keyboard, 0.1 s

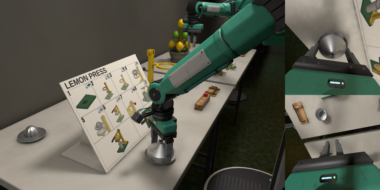R 294 279 1448, -1 100 -4, -86 1 50, 20. L 62 472 665, 0 100 0, -38 0 93, 88. Base. Camera 500, 0 39 92, 100 0 0

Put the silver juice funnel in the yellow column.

R> a8 r1 s22 k4 e3 z21 L> d2 r14 w6 i2 q2 x13
